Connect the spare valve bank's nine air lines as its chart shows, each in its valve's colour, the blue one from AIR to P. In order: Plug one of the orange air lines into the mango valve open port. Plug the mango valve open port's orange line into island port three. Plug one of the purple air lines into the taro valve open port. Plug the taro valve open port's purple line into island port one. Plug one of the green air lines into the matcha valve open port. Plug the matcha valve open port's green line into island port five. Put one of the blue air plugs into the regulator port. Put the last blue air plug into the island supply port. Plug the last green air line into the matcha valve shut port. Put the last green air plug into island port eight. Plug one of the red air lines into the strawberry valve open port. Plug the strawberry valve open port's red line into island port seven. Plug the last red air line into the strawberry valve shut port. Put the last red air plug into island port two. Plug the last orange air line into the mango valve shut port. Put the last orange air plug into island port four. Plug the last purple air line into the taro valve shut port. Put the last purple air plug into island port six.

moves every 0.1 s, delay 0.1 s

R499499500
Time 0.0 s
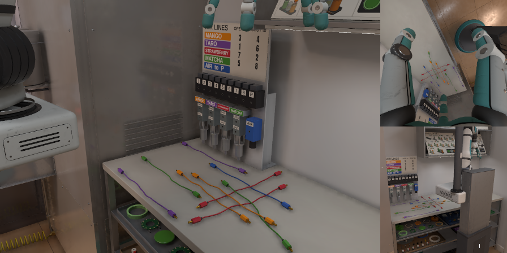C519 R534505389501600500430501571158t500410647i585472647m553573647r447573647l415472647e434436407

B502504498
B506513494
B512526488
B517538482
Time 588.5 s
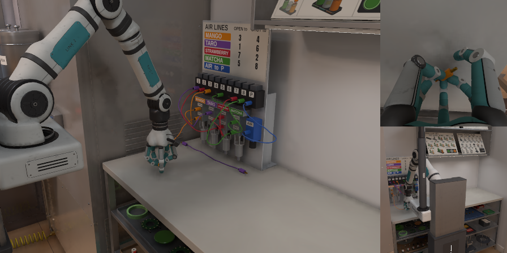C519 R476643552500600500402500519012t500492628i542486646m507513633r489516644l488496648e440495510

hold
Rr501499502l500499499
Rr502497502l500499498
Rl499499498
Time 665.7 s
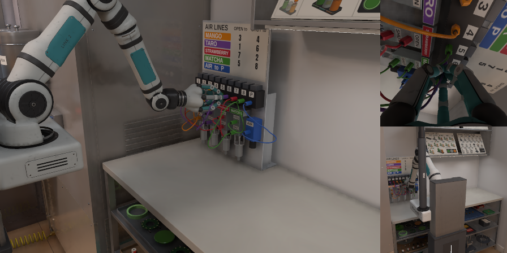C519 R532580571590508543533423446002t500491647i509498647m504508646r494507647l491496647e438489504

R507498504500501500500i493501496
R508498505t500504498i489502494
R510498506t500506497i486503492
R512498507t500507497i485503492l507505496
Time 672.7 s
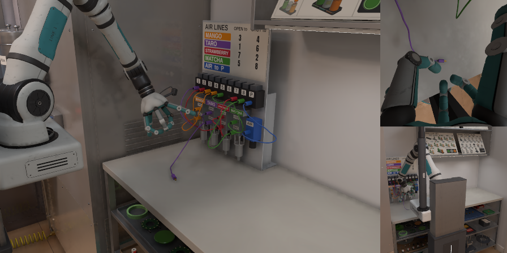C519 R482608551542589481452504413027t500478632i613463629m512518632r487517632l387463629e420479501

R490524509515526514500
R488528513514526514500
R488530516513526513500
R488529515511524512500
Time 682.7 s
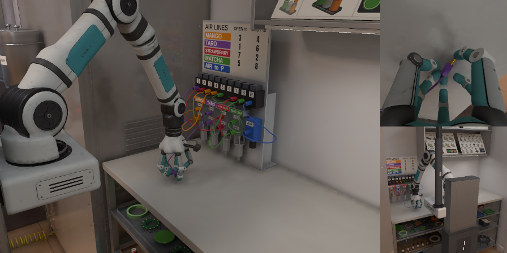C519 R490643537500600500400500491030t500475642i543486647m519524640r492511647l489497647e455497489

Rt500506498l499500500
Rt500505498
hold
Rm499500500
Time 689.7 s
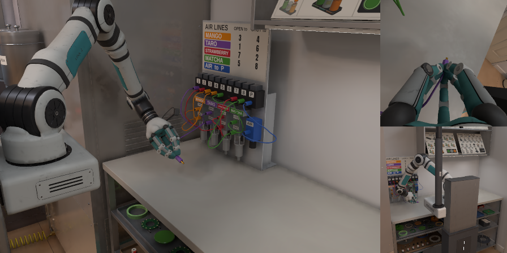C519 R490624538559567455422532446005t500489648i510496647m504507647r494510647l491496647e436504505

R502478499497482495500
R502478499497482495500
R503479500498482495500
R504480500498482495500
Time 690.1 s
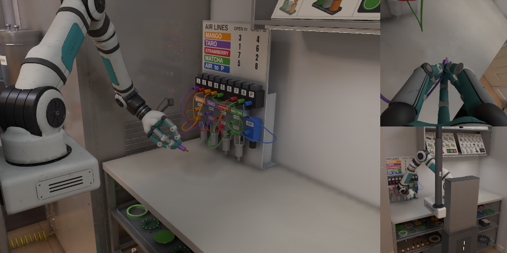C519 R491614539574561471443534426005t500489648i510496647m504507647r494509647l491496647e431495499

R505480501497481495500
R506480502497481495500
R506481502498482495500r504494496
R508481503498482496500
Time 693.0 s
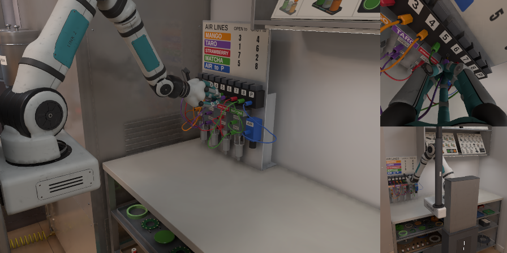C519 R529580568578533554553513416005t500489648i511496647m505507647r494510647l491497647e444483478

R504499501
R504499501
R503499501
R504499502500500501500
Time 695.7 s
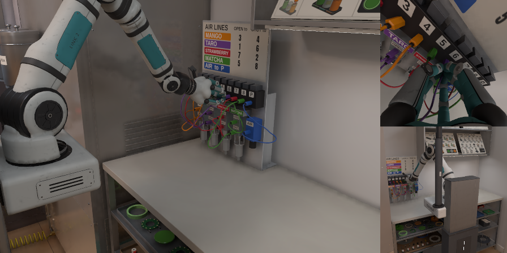C519 R534580571577536553552513416004t500488648i510496647m505506646r495508647l491496647e446484479

R498498497m498497498r503495497
hold
R498499497t500495499i508498501m504507501r495507501l493499500
Rt500489499l492498501
Rt500489499i508498500m505507501r495507501l492498501
Rt500488498i508498500m505507500r495507500l492498500
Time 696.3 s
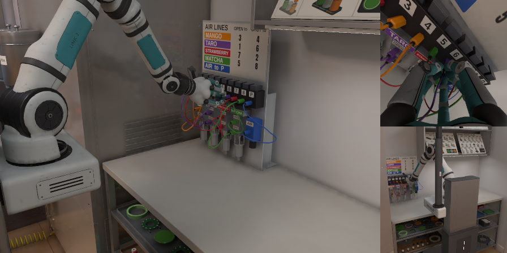C519 R533580571577536553552514416015t500483647i515495648m508511646r491513648l487496647e445484479

Rt500485500i508498500m505507500r495507500l492498500
Ri508498499m505507499r495507499l492498500
Rt500492500i508497499m505507499r495507499l492498499
Rt500496500i508497499m506508500r495506499l492497499
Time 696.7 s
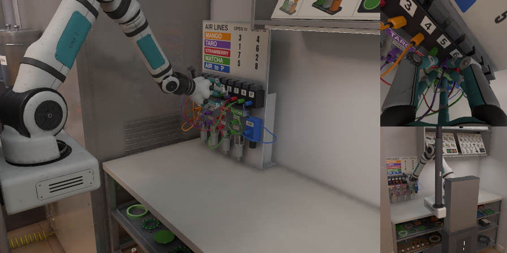C519 R533580571577536553552514416039t500467647i524492647m513518646r485521648l479493647e445484479

Rt500495499i509497500m507509501r495507499l491497499
Rt500494500m505507501r496505500l490497500
Rl493498501
Rt500495502
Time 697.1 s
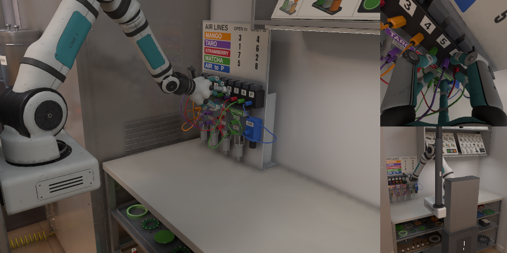C519 R533580571577536553552514416055t500464645i533489647m520528646r480528646l469490646e445484479

Rt500496503
R499499499t500497504
R494497496t500497504
R489494492t500497503
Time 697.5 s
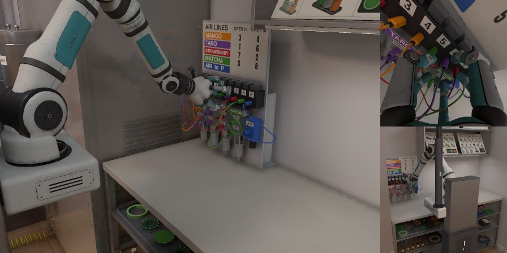C519 R533579570577536553552514416057t500464647i535489647m521529647r479529647l466489647e445484479

R487493490t500499500
R486492488t500502498
R479495483
R472498479t500501498
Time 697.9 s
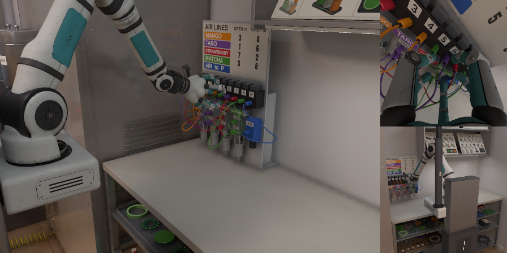C519 R527577566577536553552514416058t500462648i535489647m521529647r479529647l466489647e440479474

R469499477
R470499476
R470499476
R471499477
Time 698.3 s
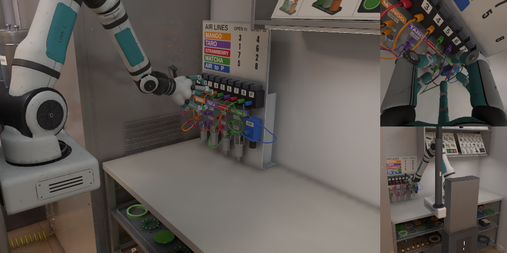C519 R515577558577536553552514416057t500463647i535489647m521529647r479529647l466489647e435475469

R474499481
R480499485
R490499491
hold
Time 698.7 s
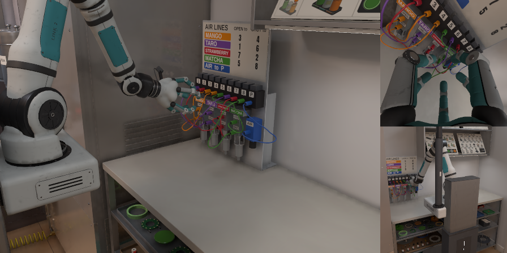C519 R504577550577536553552514416057t500463646i535489647m521529647r479529647l466489647e429472463

R500500499
hold
hold
hold
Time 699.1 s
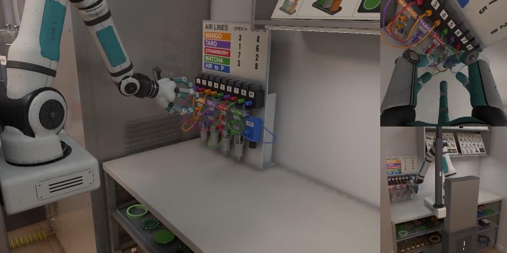C519 R503577549577536553552514416057t500463646i535489647m521529647r479529647l466489647e429472462

R506500492497500498500
R512501484493500497500
R519501476489500496500
R524502470486499495500
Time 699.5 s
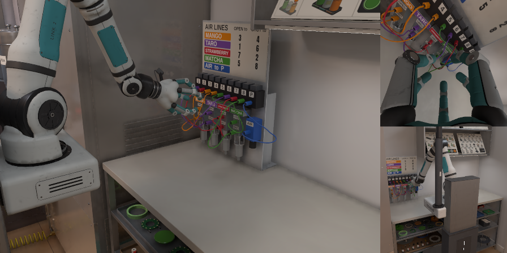C519 R507578545578537551552506415057t500463646i535489647m521529647r479529647l466489647e429472462

R527503468485499494500
R529502470485500494500
R535501480487501495500
R540500492490501495500
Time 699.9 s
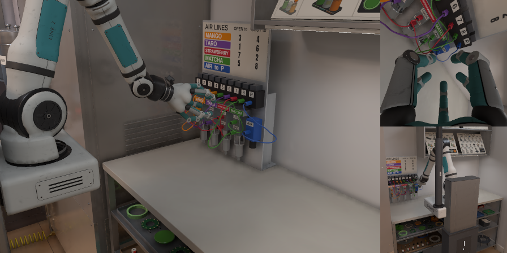C519 R519579532581541543553482417057t500463646i535489647m521529647r479529647l466489647e432471458

R541499508496502496500
R538498520501502496500
R533497524503502496500
R528496522504502497500
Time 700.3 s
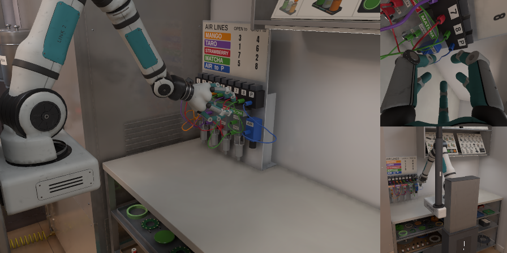C519 R537579538584538539549475417057t500463646i535489647m521529647r479529647l466489647e441475464

R521496516504502498500
R515497511503501498500
R508498505
hold
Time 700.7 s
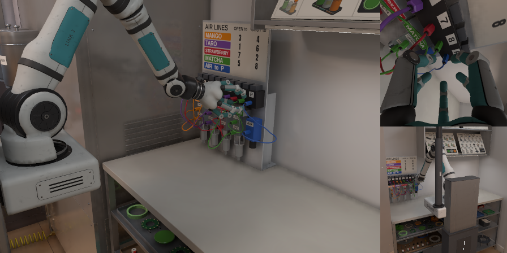C519 R546578545586533538547477415057t500463646i535489647m521529647r479529647l466489647e447480471

hold
hold
Rt500510500i490503500m494492500r506492500l510503500
Rt500515501i492503502m495493502r505493501l509503501
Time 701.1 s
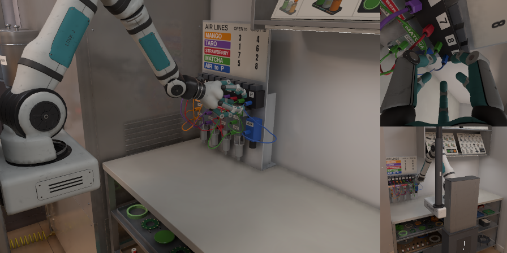C519 R546578545586533539547477415056t500464646i535489647m521529647r479529647l466489647e447480471

Rt500514500i492503501m495493501r506492500l509503500
Ri490503499m494492499r505493499l507502499
hold
hold
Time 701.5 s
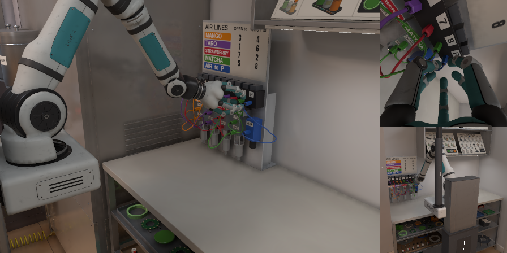C519 R546578545586533538547477415030t500480646i523493647m514520647r486520647l476492647e447480471

hold
hold
hold
R505501501
R510503503
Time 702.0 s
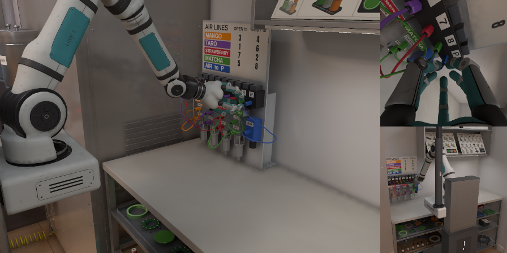C519 R546578545586533538547477415026t500480646i519494647m512517646r487518646l478493647e447480471

R513504504
R511503503
R506502501
hold
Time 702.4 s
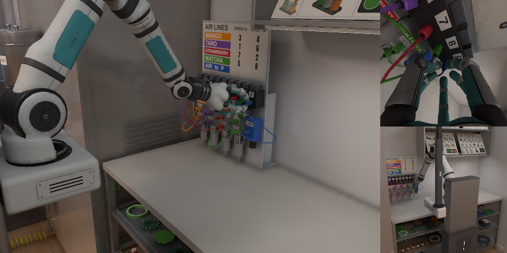C519 R551580547586533539547477415026t500480646i519494647m512517646r487518646l478493647e450483473

R501499499
hold
Rt500509501i492503500m495493500r505493500l508503500
Rt500512501
Ri492503500m495493500r505493500l508503500
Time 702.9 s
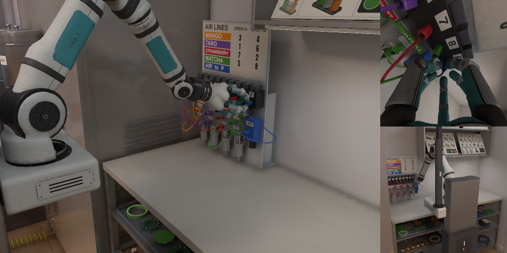C519 R551580547586533539547477415022t500482647i518494647m511516647r488517647l480493647e451483473

Ri490503497m494492497r505493498l509503499
Rt500502499m495493497r506491497l510503497
Rl510504496
Ri493502497
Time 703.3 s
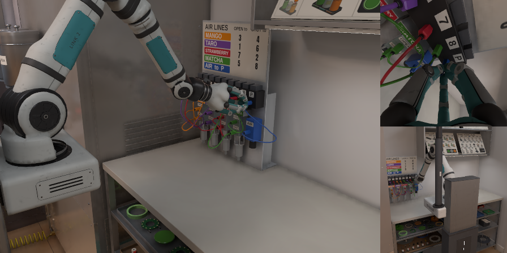C519 R551580547586533538547477415006t500490648i511497647m506508646r492511647l487495648e451483473

hold
hold
hold
R504498501500501501500
R507498504499501501500
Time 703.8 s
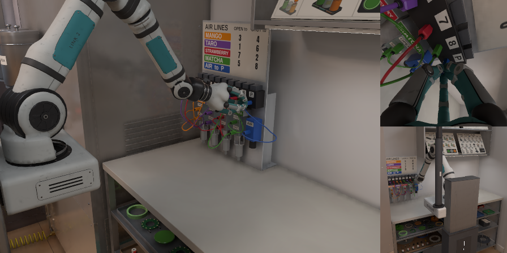C519 R551580547586533538547477415005t500490648i511496648m505508646r493510647l488495648e451483473

R509498506499501501500i489504494l508503496
R511498506499501501500i489504494
R511499506m499495498r507490494
Rr508488492l512505494
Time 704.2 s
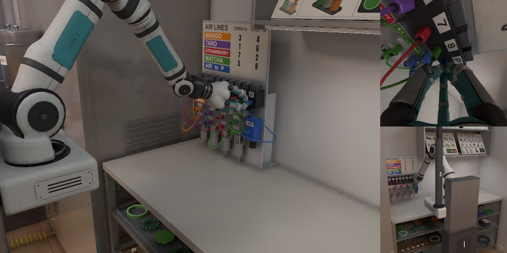C519 R552579549586535537546477414005t500491647i509498647m503509646r493510648l488496648e451484474

R508499504501500500500t500502499m499493497l514506492
Rt500503498m499488495
Rt500504498m499485494
Rt500505498m500484493
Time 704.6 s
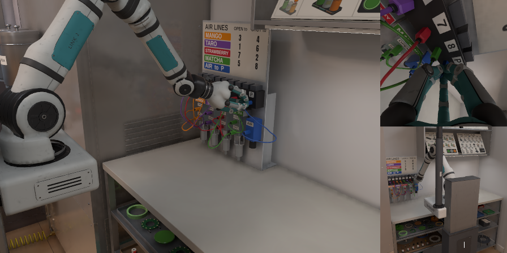C519 R552579549586536537546477414004t500491647i509498647m503508646r493510648l489496648e451484474

R506499502
R503499500
R500499498t500501499m499496498
R498499496t500503499
R498499496t500504498
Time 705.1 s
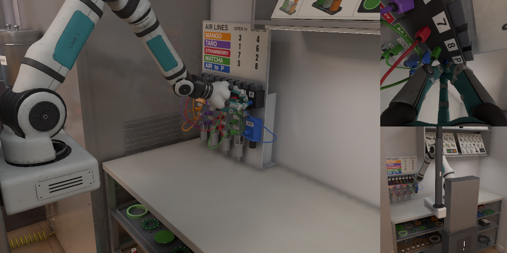C519 R552579548586536537546477414004t500490647i510497647m504508646r494509647l490496647e451483474

R498499497t500503499i488504493r506489493l512506493
Rt500502499l511506493
hold
Rt500493499i506498500m506506501r497504500l495499500
Rt500489499i508497501r495507500l492497501
